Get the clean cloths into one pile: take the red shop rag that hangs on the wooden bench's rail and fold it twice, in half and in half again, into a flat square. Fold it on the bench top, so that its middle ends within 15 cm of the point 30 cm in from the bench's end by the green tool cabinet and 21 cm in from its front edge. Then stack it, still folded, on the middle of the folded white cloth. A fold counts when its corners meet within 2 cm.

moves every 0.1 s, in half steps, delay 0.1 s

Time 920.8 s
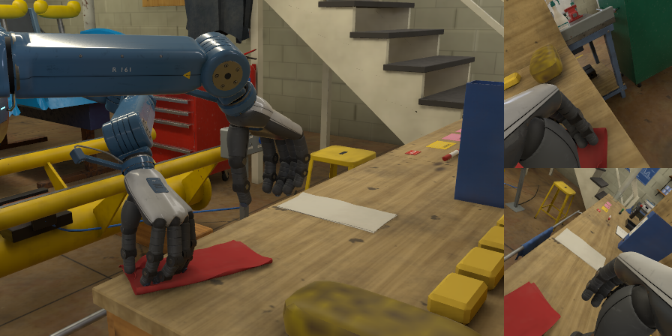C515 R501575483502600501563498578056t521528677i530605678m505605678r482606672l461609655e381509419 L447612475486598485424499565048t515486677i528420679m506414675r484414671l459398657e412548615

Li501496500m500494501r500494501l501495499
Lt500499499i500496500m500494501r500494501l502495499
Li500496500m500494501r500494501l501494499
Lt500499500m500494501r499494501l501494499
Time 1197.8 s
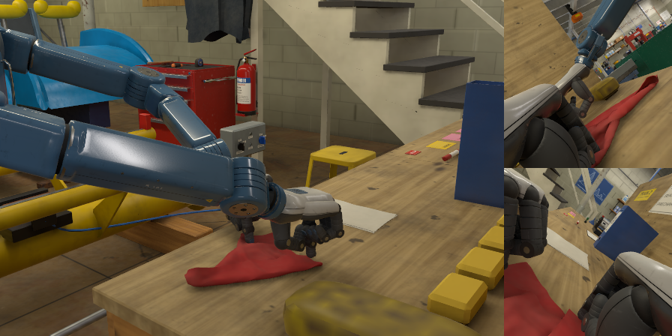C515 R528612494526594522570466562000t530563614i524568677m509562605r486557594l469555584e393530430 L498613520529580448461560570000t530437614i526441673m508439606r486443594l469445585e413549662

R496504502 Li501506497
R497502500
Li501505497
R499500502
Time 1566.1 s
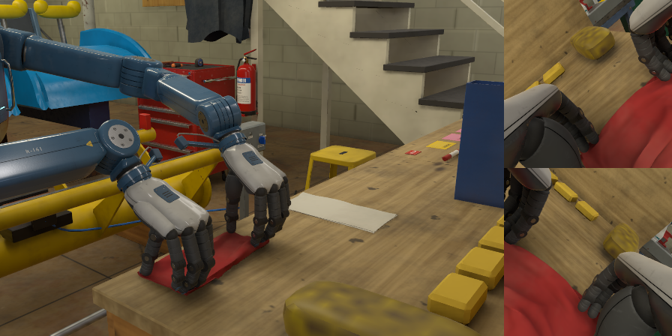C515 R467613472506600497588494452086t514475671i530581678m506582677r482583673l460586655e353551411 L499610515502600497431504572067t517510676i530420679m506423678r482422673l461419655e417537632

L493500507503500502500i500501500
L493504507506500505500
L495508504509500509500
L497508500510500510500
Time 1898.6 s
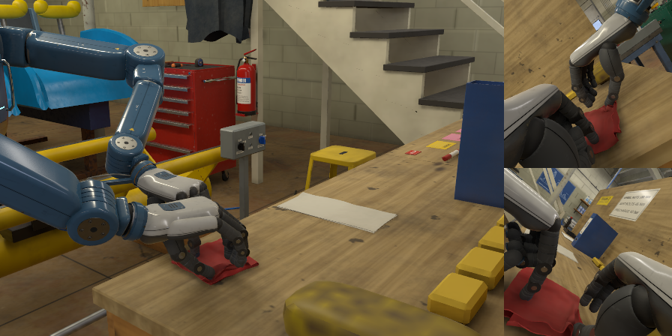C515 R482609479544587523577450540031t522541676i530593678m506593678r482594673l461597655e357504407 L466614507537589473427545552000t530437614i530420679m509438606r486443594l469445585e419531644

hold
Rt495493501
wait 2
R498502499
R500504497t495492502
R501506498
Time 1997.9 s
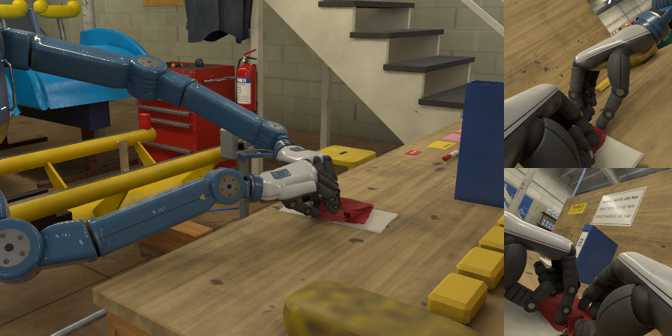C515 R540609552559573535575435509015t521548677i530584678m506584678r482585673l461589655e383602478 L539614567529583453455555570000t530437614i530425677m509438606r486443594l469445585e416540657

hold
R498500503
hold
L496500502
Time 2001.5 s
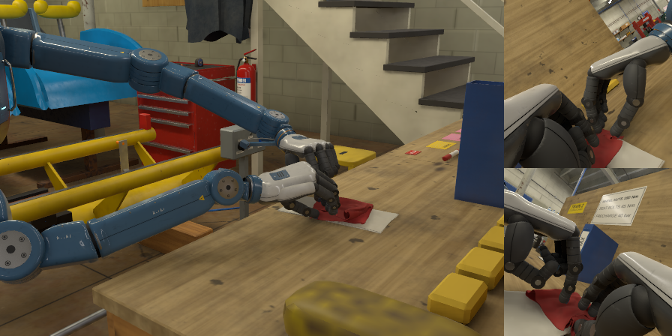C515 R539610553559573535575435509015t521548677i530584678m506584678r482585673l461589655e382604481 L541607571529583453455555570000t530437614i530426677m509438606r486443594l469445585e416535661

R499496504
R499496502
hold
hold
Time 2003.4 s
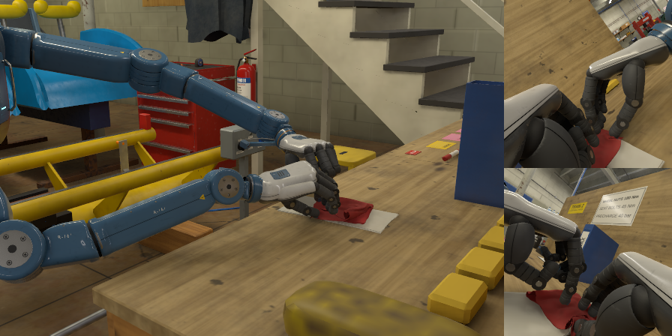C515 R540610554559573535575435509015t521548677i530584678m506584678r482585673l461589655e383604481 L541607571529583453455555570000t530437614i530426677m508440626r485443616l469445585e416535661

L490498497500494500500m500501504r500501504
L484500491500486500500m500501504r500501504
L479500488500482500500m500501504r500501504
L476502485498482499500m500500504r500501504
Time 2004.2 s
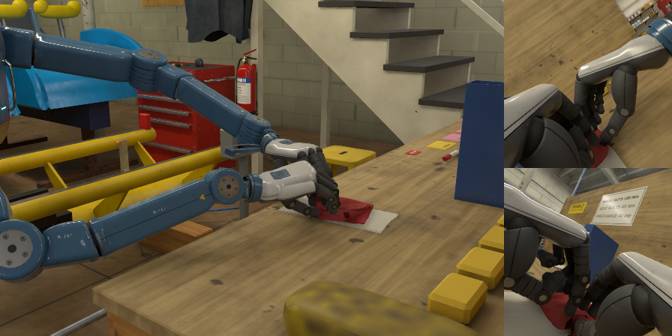C515 R540610554559573535575435509015t521548677i530584678m506584678r482585673l461589655e383604481 L536608566538584460442555560000t530437614i530426677m508441636r485444627l469445585e414536671

L496510499m500500504r500500504
L499512502m500500504r500500504
L497510500m499500504r500500504
L496508499m499499504r500500504
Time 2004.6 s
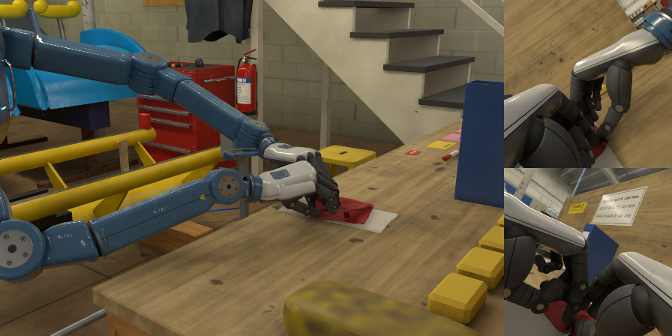C515 R540610554559573535575435509015t521548677i530584678m506584678r482585673l461589655e383604481 L536611566538584460442555560000t530437614i530426677m508441642r485444633l469445585e414539671

L497508500m500499504r500500504
L497506500m500499504r500499504
L496504502m500499504r500499504
Lm500499504r500499504
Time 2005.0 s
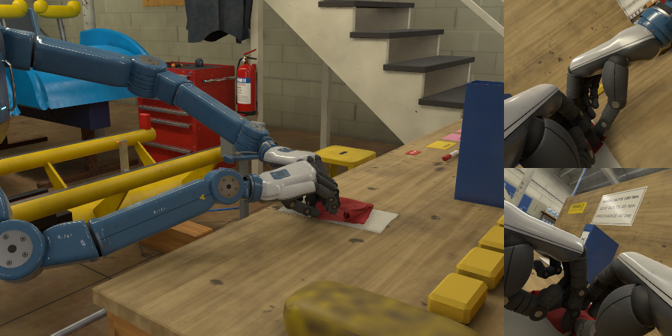C515 R540610554559573535575435509015t521548677i530584678m506584678r482585673l461589655e383604481 L536613565538583460442555560000t530437614i530426677m507440647r485444638l469445585e413541670

Lm500499504r500499504
Lm500499504r500499504
Lm500499504r500499504
Lm500499504r500499504
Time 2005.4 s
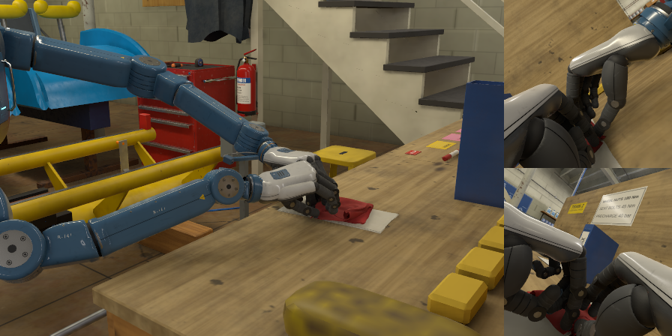C515 R540610554559573535575435509015t521548677i530584678m506584678r482585673l461589655e383604481 L535613566538583460442555560000t530437614i530425677m507439652r485442643l469445585e413541670

L499494502m500499504r500499504
L498488503m499499504r500499504
L495480504m500499504r500499504
L494474508501498498500m500498504r500498504
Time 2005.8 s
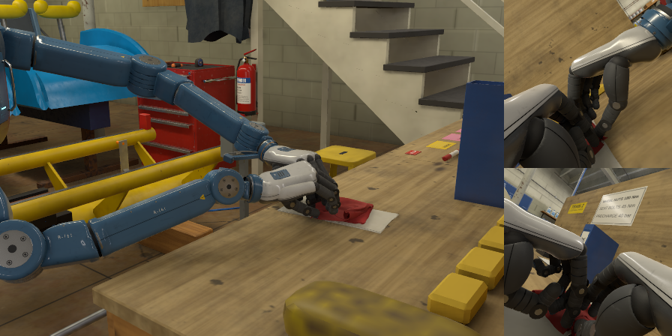C515 R540610554559573535575435509015t521548677i530584678m506584678r482585673l461589655e383604481 L535612566538583460442555560000t530437614i530426677m507437658r485441649l469445585e413540671

L497472515501496498500m500498504r500498504
L501474523502494497500m500498504r500498504
L505480533504490498500m500498504r500498504
L509488539505488496500m500498504r499498504
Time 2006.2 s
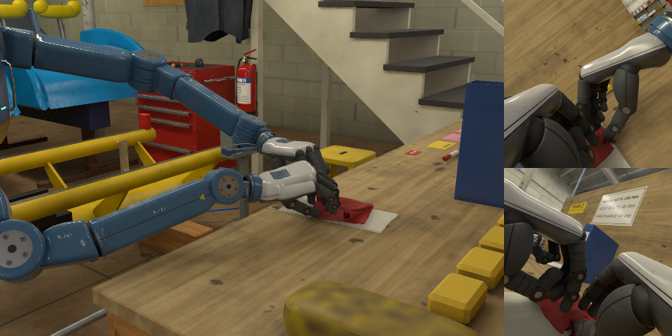C515 R540610554559573535575435509015t521548677i530584678m506584678r482585673l461589655e383604481 L536607570541583463440555558000t530437614i530426677m507435663r485439654l469445585e413537675

L511490543505486496500m500498504r499498504
L510492544505486496500m499498504r499498504
L510490541506486495500m499497504r500498504
L509494539506486495500m500497504r500498504
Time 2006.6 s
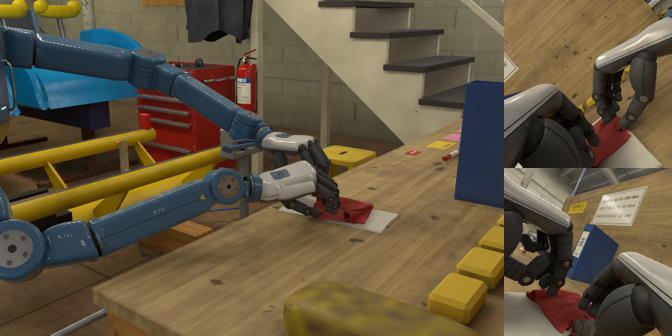C515 R540610554559573535575435509015t521548677i530584678m506584678r482585673l461589655e383604481 L539605579547583471436555554000t530437614i530426677m506432669r484436659l469445585e411536680

L506494526502490497500m500497504r500497504
L504496518501494498500m500497504r500497504
L500496510m500497503r499497504
Lm500498502r499497503
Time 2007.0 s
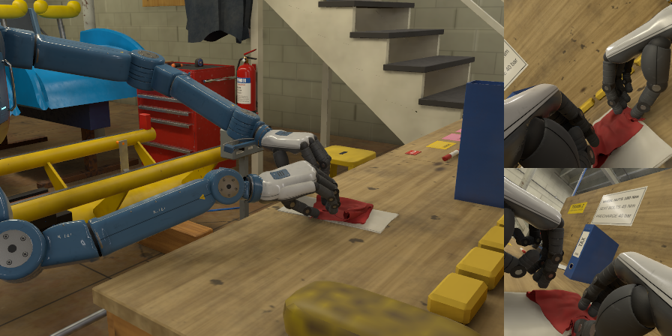C515 R540610554559573535575435509015t521548677i530584678m506584678r482585673l461589655e383604481 L541605585550583476433555551000t530437614i530426677m506427674r484432665l468445585e410537683

L497496500501500498500r499497502
L497498500
Lr500499501
hold
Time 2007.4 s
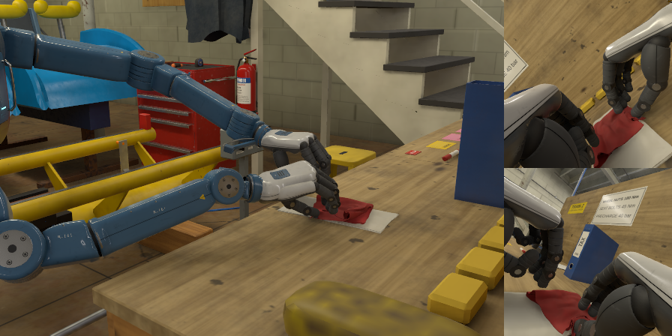C515 R540610554559573535575435509015t521548677i530584678m506584678r482585673l461589655e383604481 L541605585551583477434555551000t530437614i530426677m506426675r483429667l469445585e410537684

hold
R497494500
R497490498
R497484493
R499482487e514482481
R501484481e515478476
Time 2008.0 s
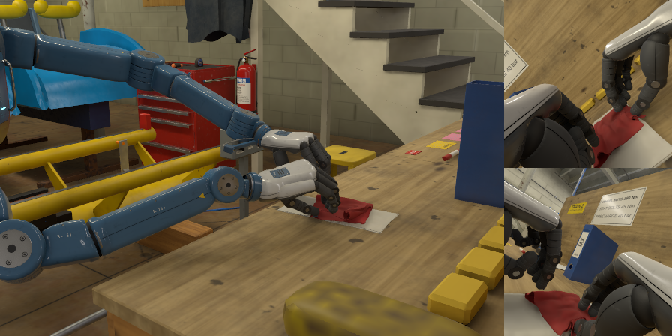C515 R540609553559573535575435509015t521548677i530584678m506584678r482585673l461589655e383603481 L541605585551583477434555551000t530437614i530426677m506426675r483429668l469445585e410537684

R502488480e513480482
R505490479e513482485
R504490481e512484487
R503494485e511488491
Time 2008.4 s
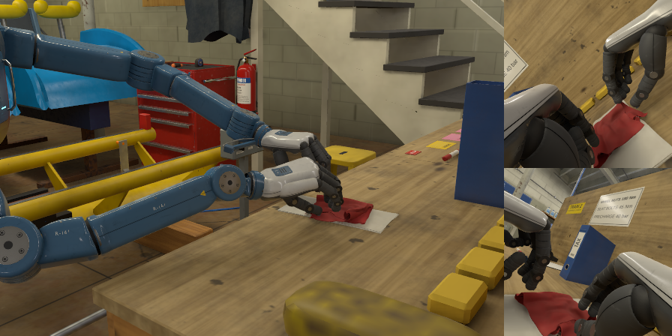C515 R541606549559573535575435509015t521548677i530584678m506584678r482585673l461589655e384600475 L541605585551583477434555551000t530437614i530426677m506426675r483429668l469445585e410537684

R501496491e511490495
Re507494500
R497496500
hold
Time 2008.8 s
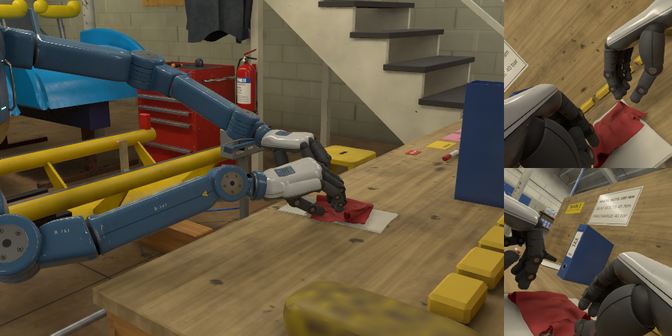C515 R542606546559573535575435509015t521548677i530584678m506584678r482585673l461589655e385598473 L541605585551583477434555551000t530437614i530426677m506426675r483429668l469445585e410537684

hold
R504494501497496500500 L497498508498500499500
R511492498494494501500 L496498512494500498500
R525484493491490499500 L496500519491500496500
R533484492488488499500 L494502525487502493500
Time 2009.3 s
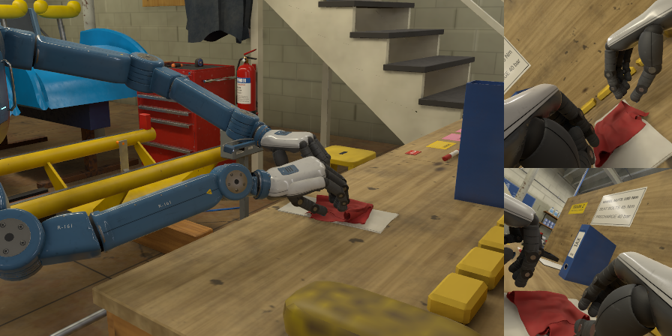C515 R544605546558574534575435513015t521548677i530584678m506584678r482585673l461589655e387595471 L540604586551582475434557549000t530437614i530426677m506426675r483429668l469445585e409539685

R541482488488488499500 L495504528486502492500
R544486487490490500500 L495506531484500491500
R545488488 L495506528486500492500
R543490492 L496508526489500492500
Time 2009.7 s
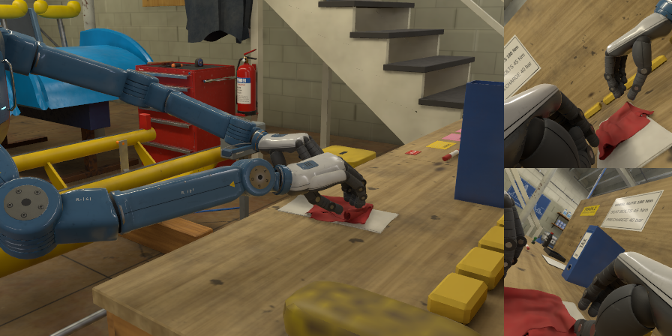C515 R554603543556576533573436524015t521548677i530584678m506584678r482585673l461589655e398580465 L540606591555576467438564544000t530438614i530426677m506426675r483429668l469445585e402553690

R538494495500498500500 L498506520489500492500
R533494495 L496508519489500495500
R524494495 L495504514491500496500
R513494499 L496502509
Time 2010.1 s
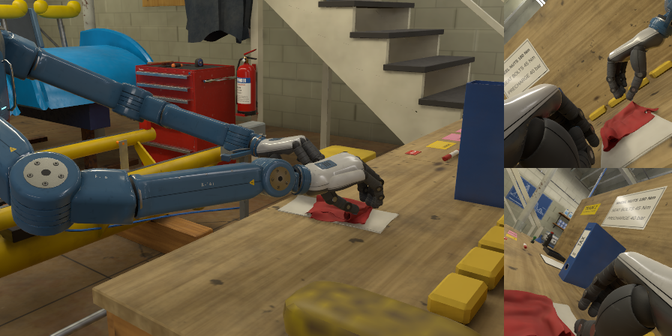C515 R562603542555576534573436525015t521548677i530584678m506584678r482585673l461589655e406569466 L540607595558571461441570540000t530438614i530426677m506426675r483429668l469445585e396565691

hold
hold
R496498502
hold
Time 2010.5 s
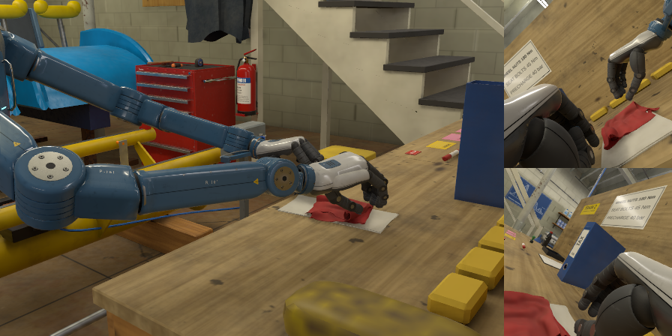C515 R564602541555576533573436524015t521548677i530584678m506584678r482585673l461589655e408566467 L539607596559570460441571539000t530438614i530426677m506426675r483429668l469445585e394568691

hold
hold
R493496503
R492496504 L498496499
hold
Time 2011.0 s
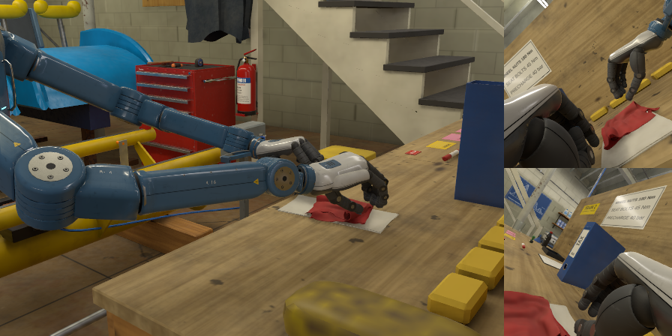C515 R564602541555576533573436524015t521548677i530584678m506584678r482585673l461589655e408566467 L540607596559570460441571539000t530438614i530426677m506426675r483429668l469445585e394568691

hold
hold
R496498505 L503496500503500500500
R500502507 L509494494507500500500
R504508508 L518490486516500502500
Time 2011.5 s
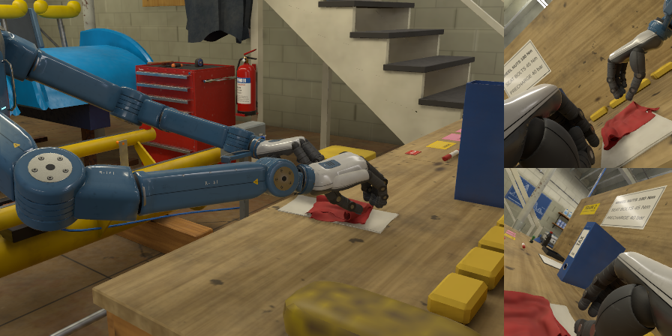C515 R564603541555576533573436524015t521548677i530584678m506584678r482585673l461589655e408567467 L540607596559571461441571539000t530438614i530426677m506426675r483429668l469445585e395568690

R506512509 L526492481523498502500
R504512508 L530490479525498503500
R501512508 L526494477526498504500
R499510509 L522494479525496503500
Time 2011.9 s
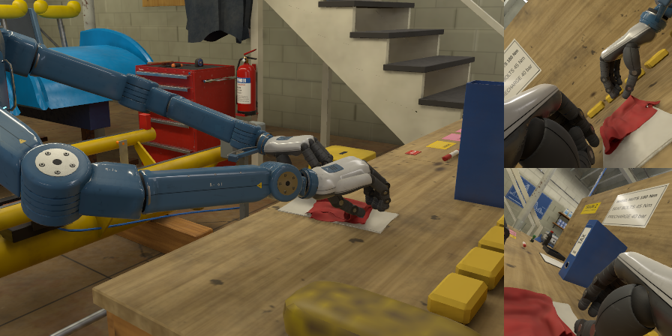C515 R566606543555576533573436524015t521548677i530584678m506584678r482585673l461589655e410565469 L546607592558576472440564549000t530438614i530426677m506426675r483429668l469445585e404554685

R496510509 L515498479520498502500
R493508507 L509502484514498501500
R493508507 L502502487510498500500
R493506507 L497508488
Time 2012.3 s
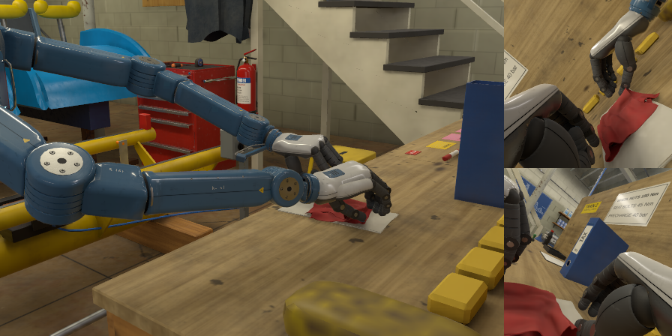C515 R566609543555576534573436524015t521548677i530584678m506584678r482585673l461589655e411566471 L551607588557580484438555556000t530438614i530426677m506426675r483429668l469445585e411541677

R494502505 L493508490
R492500504 L490512490
L491508491
L493504493
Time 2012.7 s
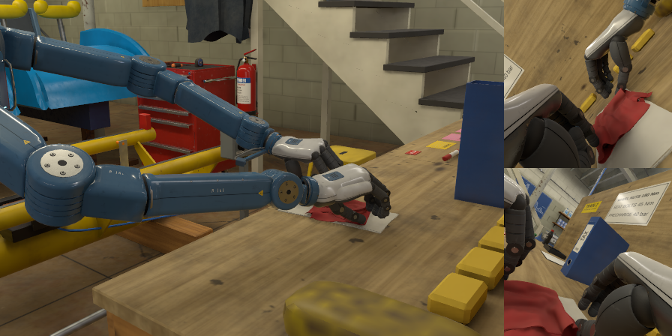C515 R566610544556576533573436524015t521548677i530584678m506584678r482585673l461589655e410567471 L550610586557581486438554557000t530438614i530426677m506426675r483429668l469445585e412541674

R494498505 L495502494
L492504494
L494506495
L494504495
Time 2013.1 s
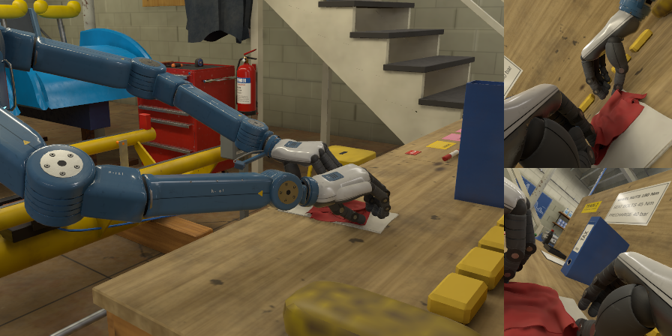C515 R566610544556576533573436524014t521549676i530584678m506584678r482585673l461589655e410567472 L549611584557581486438554557000t530438614i530426677m506426675r483429668l469445585e412543673

L494504495
L495502496
Rt500498501 L496500499
L496500499
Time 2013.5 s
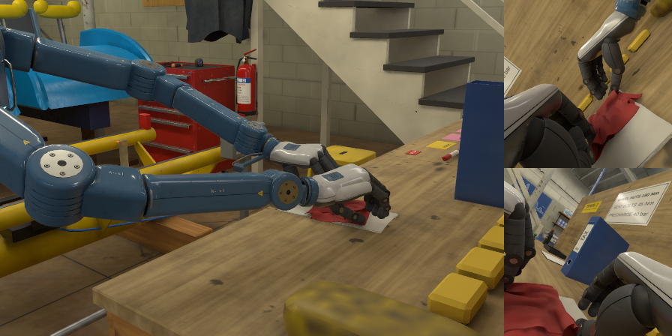C515 R566610544555576533573436524014t521549676i530584678m506584678r482585673l461589655e410567472 L549613583557581486438554557000t530438614i530426677m506426675r483429668l469445585e412544673

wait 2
Rt500498500
hold
L498500503
L499500504
L500500507
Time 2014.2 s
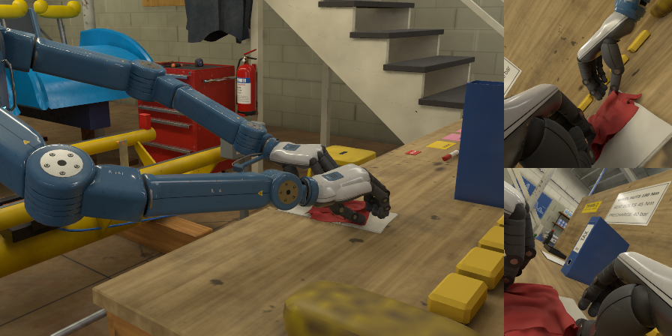C515 R566610544555576533573436524014t521549676i530584678m506584678r482585673l461589655e410567472 L548613582557581486438554557000t530438614i530426677m506426675r483429668l469445585e412544673

Rt500497501 L499500509
L500500510
L502500511
L502500511
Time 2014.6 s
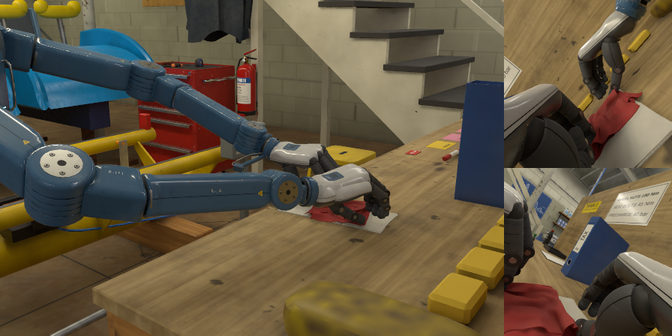C515 R566610544556576533573436524015t521549677i530584678m506584678r482585673l461589655e410567472 L549613583557581486438554557000t530438614i530425677m506426675r483429668l469445585e411544673

L500500510
Rt500497500 L499500509
L500500507
hold
